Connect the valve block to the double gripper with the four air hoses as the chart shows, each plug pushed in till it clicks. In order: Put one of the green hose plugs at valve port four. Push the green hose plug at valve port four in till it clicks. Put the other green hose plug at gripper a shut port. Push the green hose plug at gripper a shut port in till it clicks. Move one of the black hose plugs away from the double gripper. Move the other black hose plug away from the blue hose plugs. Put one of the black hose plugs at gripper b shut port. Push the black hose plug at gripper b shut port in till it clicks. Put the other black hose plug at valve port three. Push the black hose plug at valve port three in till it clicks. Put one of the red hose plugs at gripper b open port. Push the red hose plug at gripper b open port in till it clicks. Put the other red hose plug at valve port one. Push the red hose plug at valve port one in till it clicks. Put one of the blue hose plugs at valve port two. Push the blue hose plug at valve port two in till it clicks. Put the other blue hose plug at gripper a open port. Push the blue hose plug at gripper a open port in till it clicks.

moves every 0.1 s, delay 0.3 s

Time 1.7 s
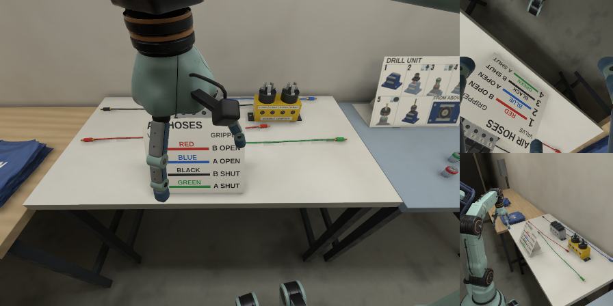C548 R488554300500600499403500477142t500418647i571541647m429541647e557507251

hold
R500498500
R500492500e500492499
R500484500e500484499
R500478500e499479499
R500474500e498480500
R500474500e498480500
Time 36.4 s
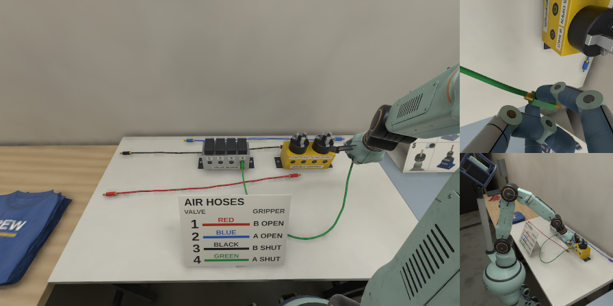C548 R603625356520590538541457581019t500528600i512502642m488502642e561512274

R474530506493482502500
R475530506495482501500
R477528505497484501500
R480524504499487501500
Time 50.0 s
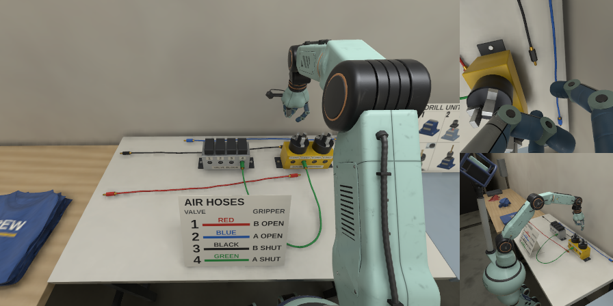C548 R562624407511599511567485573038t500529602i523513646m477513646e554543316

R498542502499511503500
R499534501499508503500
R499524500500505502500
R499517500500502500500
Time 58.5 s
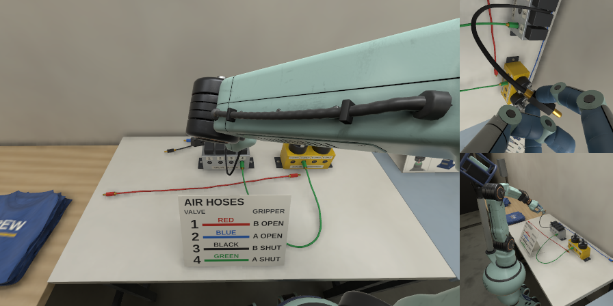C548 R518588343521575563520434572018t500528600i511502641m488502641e559507246

R544528510494494501500
R536523508495495501500
R528517506496496501500
R524515506497497500500
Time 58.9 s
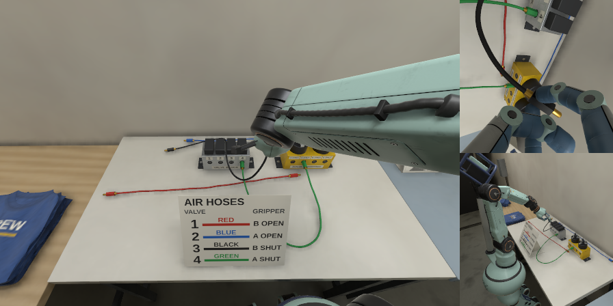C548 R537601348513581557514442580018t500528600i511502641m488502641e556506243

R523514506497497500500
R523514505497497500500
R523514505497497500500
R524514505497497500500
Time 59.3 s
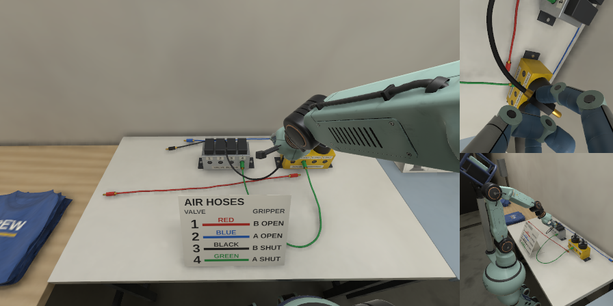C548 R548608350508585553510447584018t500528600i511502641m488502641e553507247

R525514505497497500500
R524514505497497500500
R524514505497497499500
R524514505497497499500
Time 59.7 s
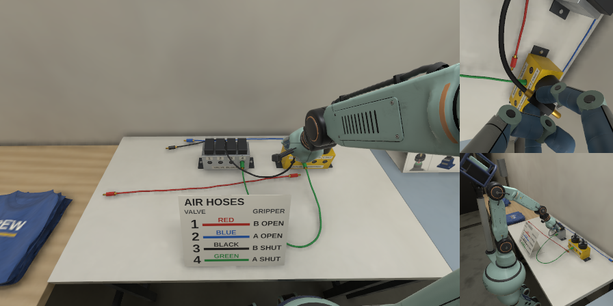C548 R558614352505587549507451587018t500528601i511502641m488501641e552507253

R524515504497497500500
R524516504496497500500
R523515504496497499500
R522516504497497499500
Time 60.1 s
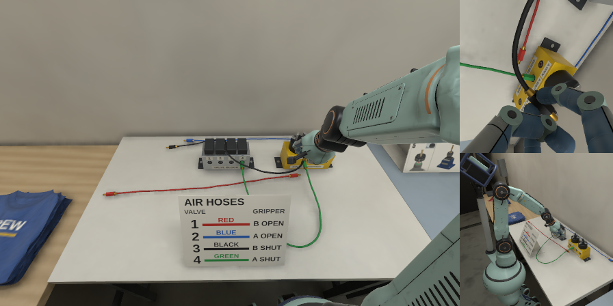C548 R568621355503589545503455589018t500528600i510504641m487500641e554509262

R523517505496497500500
R530525507494495500500
R537532510493494500500
R539537511493494500500
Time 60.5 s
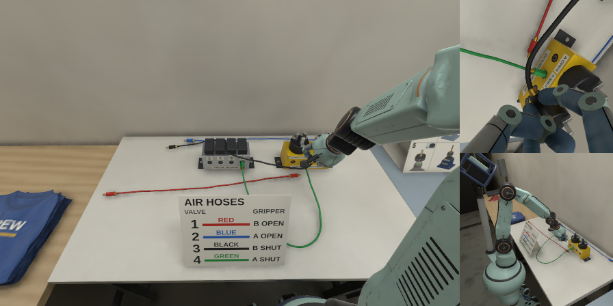C548 R577628357500592540499460592019t500528600i510508642m488497640e557511272

R537538510494494499500
R530534508496495499500t500500499
R522527507
R515520505500499499500
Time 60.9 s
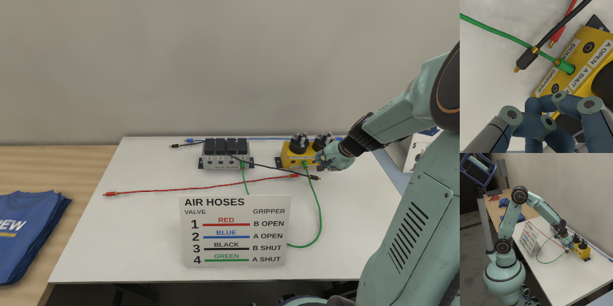C548 R592643361497595531491469595010t500528600i503507638m500496633e567520289

R511514503t500500501
R506507502500499500500
Rt500501502
Rt500501502
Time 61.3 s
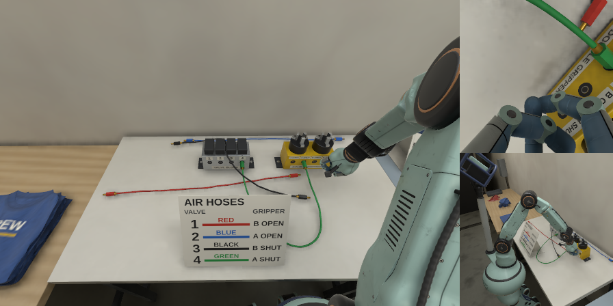C548 R600652364497596529488471595010t500528600i502507638m501495632e574527297

hold
Ri506497505m501504505
Rt500499499i519505509m486512511
Rt500499498
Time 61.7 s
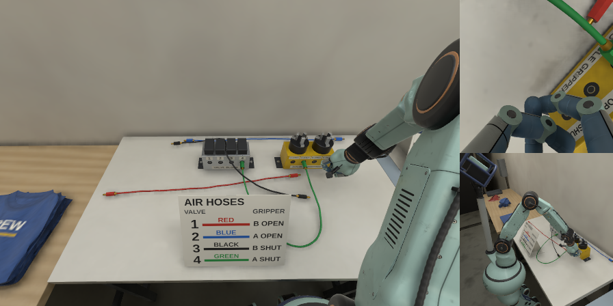C548 R600653364496596529487471595011t500529602i502507638m501495632e574527297

Ri514505504m486510509
Rm485509506
Rm488507504
Rt500500501
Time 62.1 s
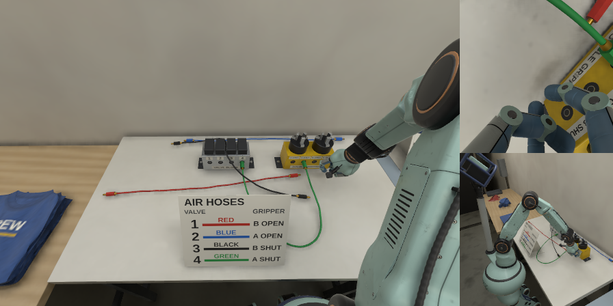C548 R600653364496596529487471595026t500528601i519511646m489506643e574527297

hold
Rt500501502
hold
hold
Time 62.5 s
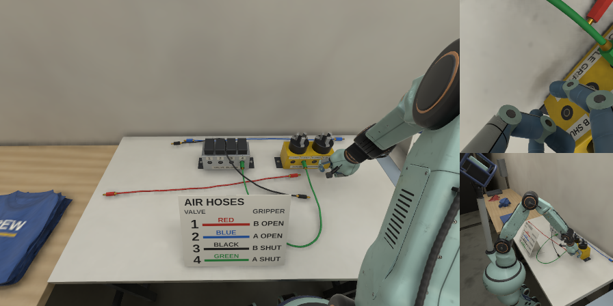C548 R600653364496596529487471595037t500528602i522513647m477513647e574527297

R500493500
R500485499
R500478495
R500474490
R500474484
R500477481
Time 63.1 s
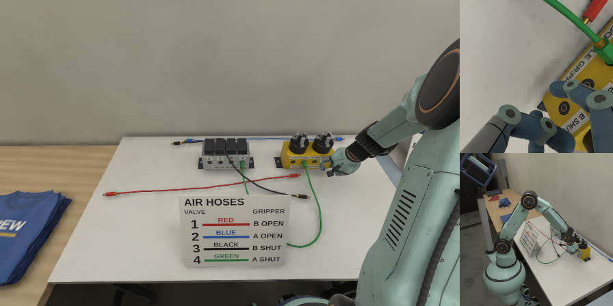C548 R600648363496596529487471595038t500529602i522513647m477513647e573524294

R500486487
hold
hold
hold
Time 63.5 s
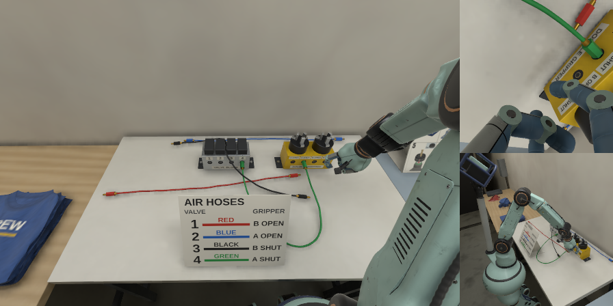C548 R600638357496596529487470595038t500529603i522513647m477513647e569518285

hold
R500500499 B500502500
B500505500
B501509500
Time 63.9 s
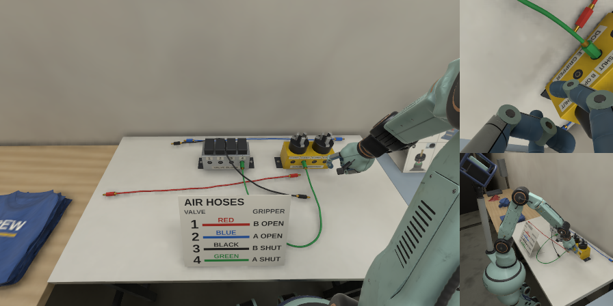C548 R600638356496596529487471595037t500529603i522513647m477513647e569518285

B503513500
B503516500
B504519500
B504523500
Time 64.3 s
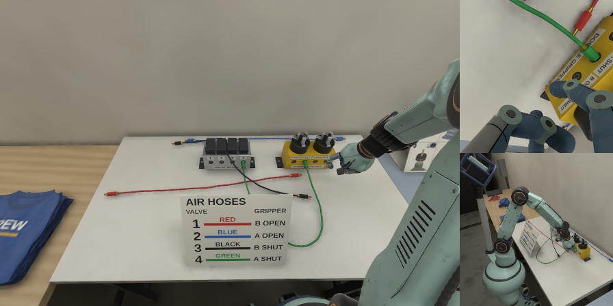C548 R600638356496596529487471595038t500529602i522513647m477513647e568518285

B505526500
B505529500
B506531500
B506533500
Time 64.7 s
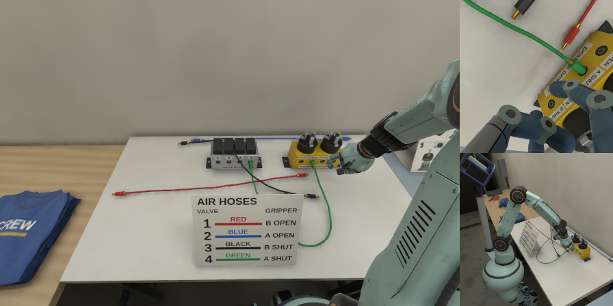C548 R600638356496596529487471595037t500529603i522513647m477513647e568518285

B506534500
B506536500
B507538500
B507538499
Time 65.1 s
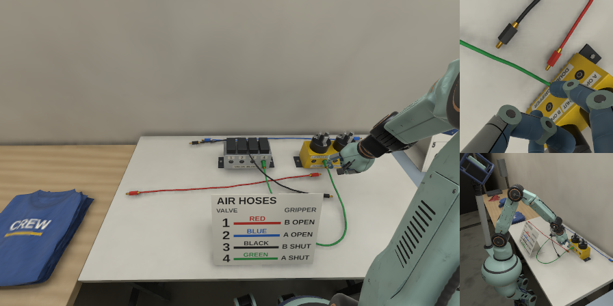C548 R600638356496596529487471595038t500529602i522513647m477513647e568518285

B507539499
B507539500
B507538500
B507538500
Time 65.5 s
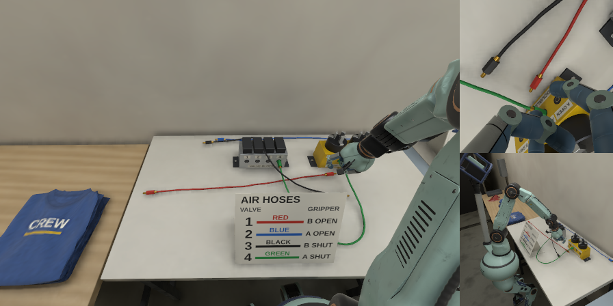C548 R600638356496596529487471595037t500529603i522513647m477513647e567518285

B507538500
B507536500
B506534500
B506532500
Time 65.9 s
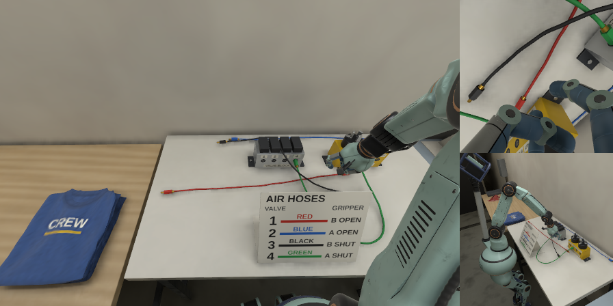C548 R600638356496596529487471595038t500529602i522513647m477513647e567518285

B505530500
B505528500
B505525500
B504522500
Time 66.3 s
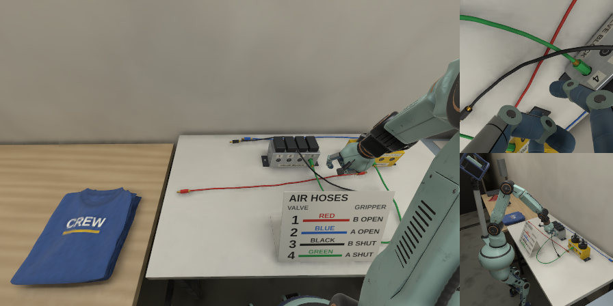C548 R600638356496596529487471595038t500529603i522513647m477513647e568518285

B503519500
B503515500
B502512500
B501508500
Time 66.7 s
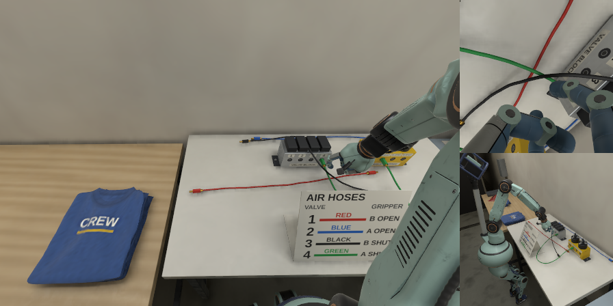C548 R600638356496596529487471595037t500529603i522513647m477513647e569518285

B501505500
hold
hold
hold
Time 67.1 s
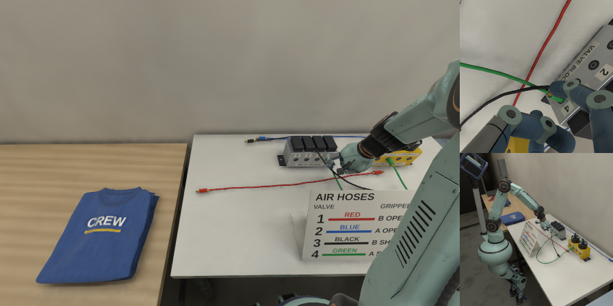C548 R600638356496596529487471595038t500529602i522513647m477513647e570518285

hold
hold
hold
R493497505500499500500
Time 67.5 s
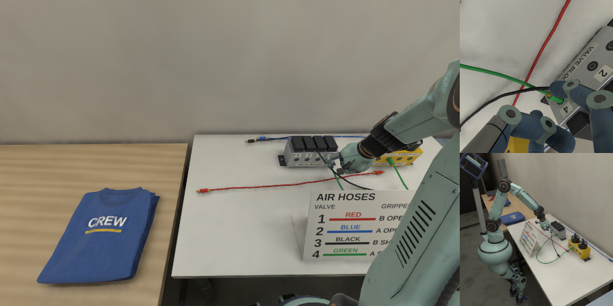C548 R600638356496596529487471595037t500529603i522513647m477513647e569518285

R486494510500497500500
R478489516501493500500
R474485521502489500500
R470483524502485501500
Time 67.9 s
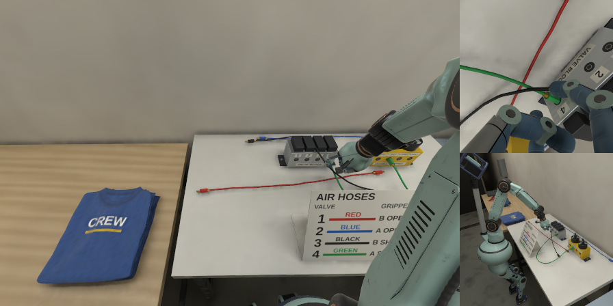C548 R597636358496596529485471595038t500529602i522513647m477513647e568518285

R467482526502483501500
R466485529502482501500
R466489532502482501500
R467494535501482501500
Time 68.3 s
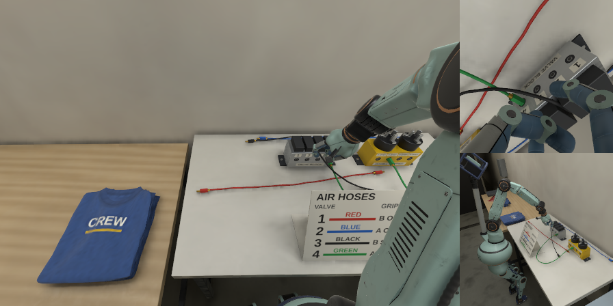C548 R584629368489595530466469589038t500529603i522513647m477513647e564518286

R467498536501482502500
R469503536502483502500
R469506537502483502500
R470508537502483502500
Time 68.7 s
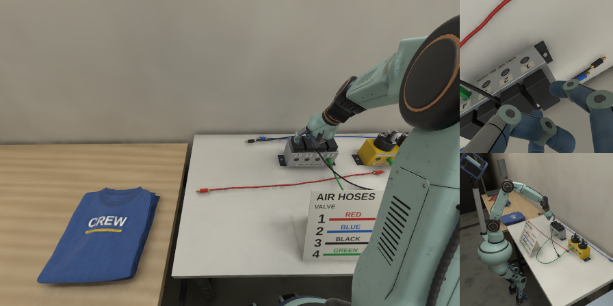C548 R570626382481594527444467576038t500529603i522513647m477513647e563523294

R470510537502482502500
R470511537502482502500
R470513536502483502500
R469516534502483502500
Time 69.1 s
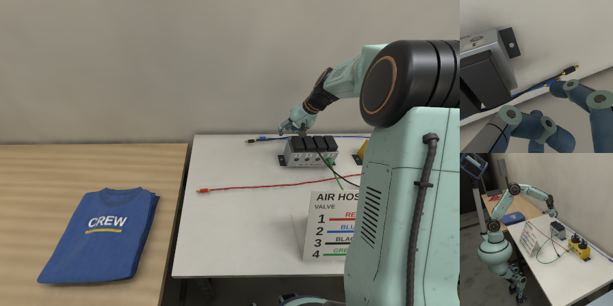C548 R556629398472593522427464558038t500529602i522513647m477513647e561533307

R470520530502483502500
R472528524502484502500
R476534517501487502500
R483533510501492502500
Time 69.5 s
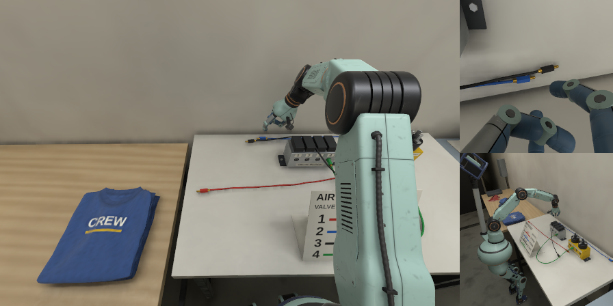C548 R542636412465592515415462537037t500529603i522513647m477513647e558550321

R489528505
R494520502
R496515500
R498509500
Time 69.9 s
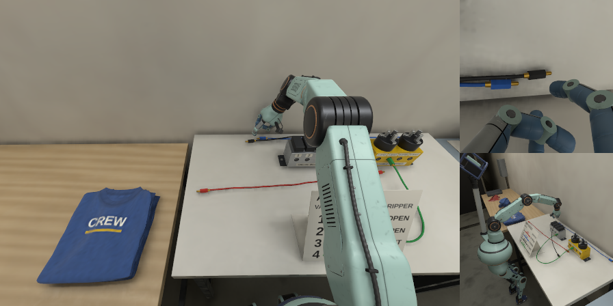C548 R534649417461591511412459525038t500529602i522513647m477513647e556564328

hold
hold
hold
R497508502500503500500
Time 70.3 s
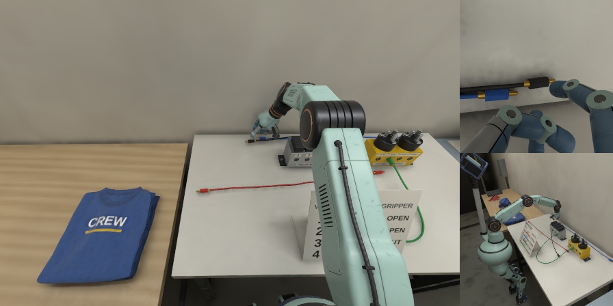C548 R533653417461591512412459526038t500529603i522513647m477513647e555566329

R495516503500506500500
R496519502500505500500
R498516501500504500500
R500514500
R500510500
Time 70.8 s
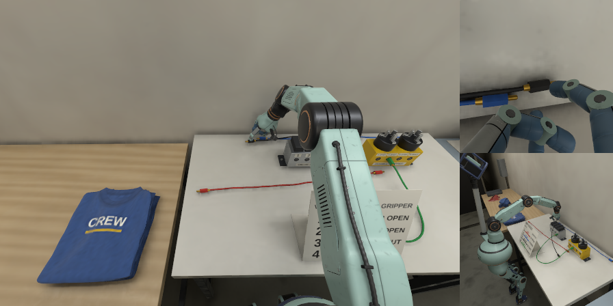C548 R532658418461591514414459530038t500529602i522513647m477513647e554568330

R500505500
hold
hold
hold
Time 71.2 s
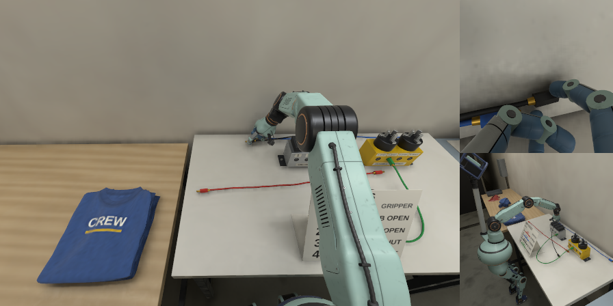C548 R532663418462591514415459532038t500529603i522513647m477513647e554570330

Ri491495500m509495500
Ri485491494m515492495
Ri483490492m517490492
Ri483491491m517491491
Ri483493490m517492490
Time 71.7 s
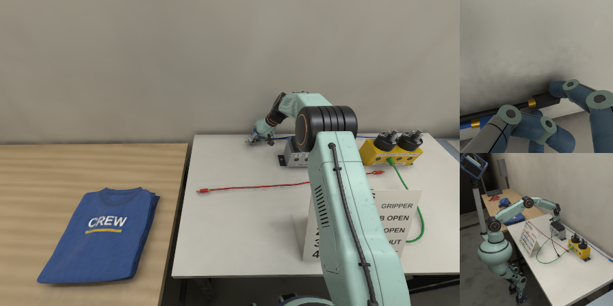C548 R532663418462591514415459532032t500529603i519511647m481511647e554570330

Ri482495489m518495489
Rm518498490
Ri482497490
Rt500499499m517500492
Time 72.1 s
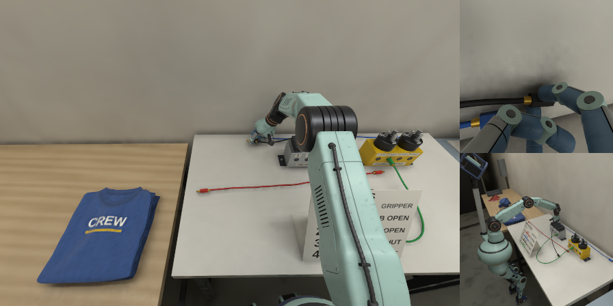C548 R532663418462591514415459532020t500529603i513503643m487502643e554570330

hold
hold
hold
R500497500
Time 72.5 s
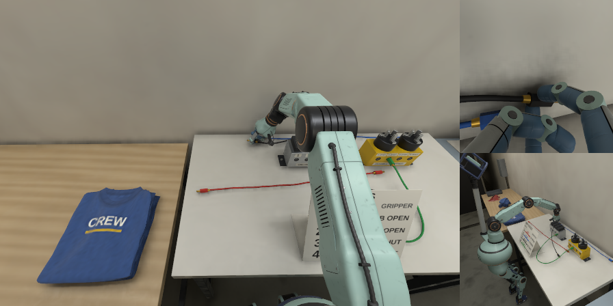C548 R532663418462591514415459532019t500528602i513503643m488502642e554570330

R500492500
R500486500
R500481500
R500477500
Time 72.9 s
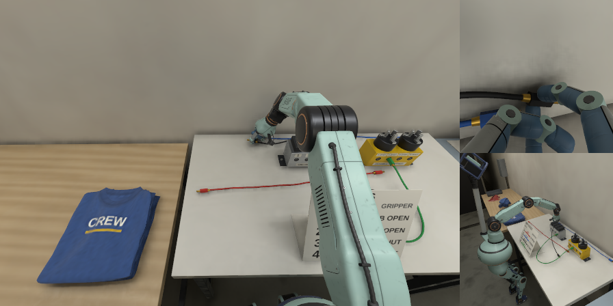C548 R532662418462591514415459532019t500528602i512503643m488502642e554569330

R500474501
R500483500
R500494500
hold
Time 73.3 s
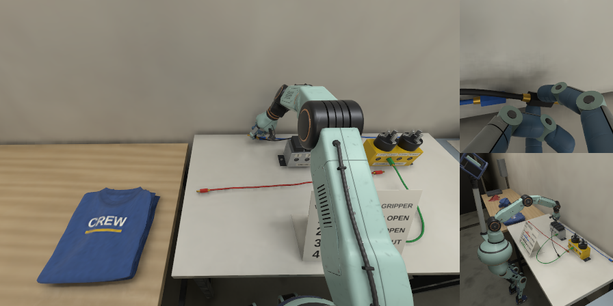C548 R532652418462591514415459532019t500528602i512503643m488502642e554564328

hold
R504491498
R508481496
R512471493500500501500
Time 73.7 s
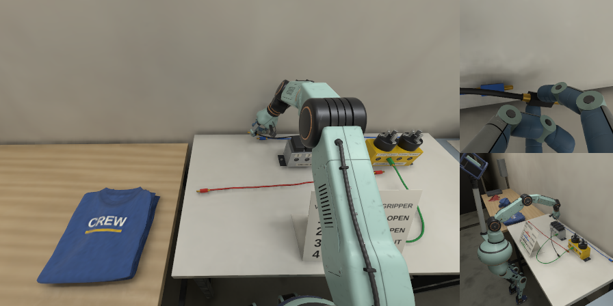C548 R532651418462591514415459532019t500528602i512503643m488502642e554563328

R516463492501500503500
R518457490502500506500
R520453489503499508500
R521451488503499510500
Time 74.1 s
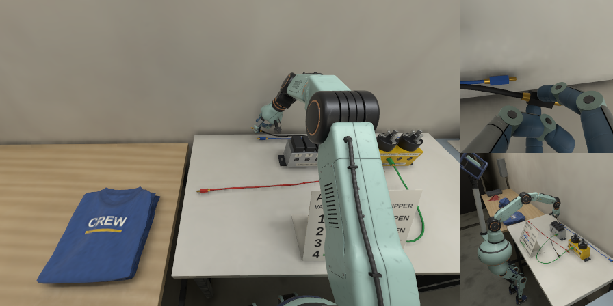C548 R536639415460590515416457532018t500528602i512503643m489503642e557555324

R522452489503499510500
R522452490504499510500
R522451490504499511500
R521452489503499511500
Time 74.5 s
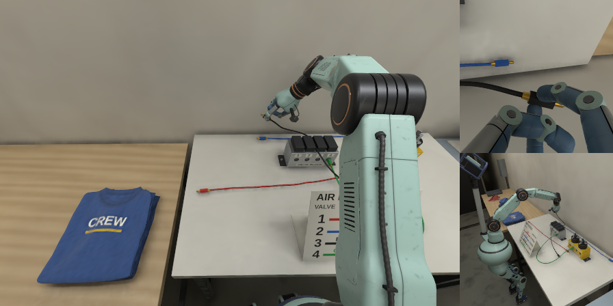C548 R545618411448583519422445529018t500528602i512502643m489504642e564544316

R520452487503499510500
R516454482503499510500
R512458478503499509500
R507474484502499506500
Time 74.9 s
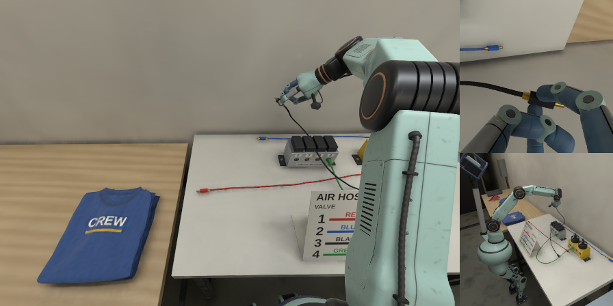C548 R554597406436573523431432525018t500528602i512502643m489504642e570537309

R502492495
hold
hold
hold
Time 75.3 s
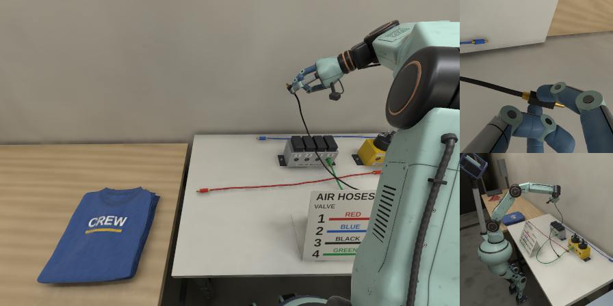C548 R557585400429566525437425521018t500528602i512502643m489504642e572532304

hold
R500500500
R500500500
R504497499500500501500
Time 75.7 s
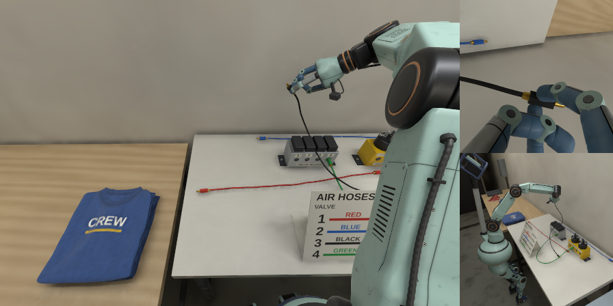C548 R557585400429566524437425521018t500528602i512502643m489504642e572532304

R510493497501500503500
R517490496502500506500
R521487495503500507500
R523485494503500508500
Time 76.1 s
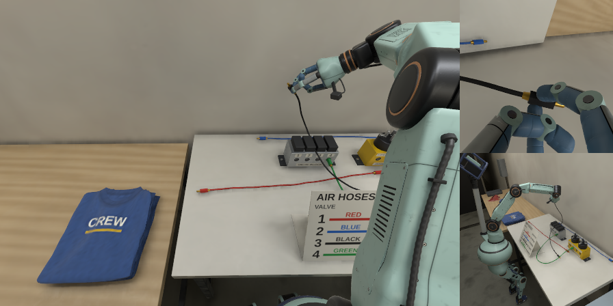C548 R559584399428565525439424521018t500528602i512502643m489504642e573532304

R522484493502500508500
R521484493502500508500
R520482492503500508500
R517480491503500508500
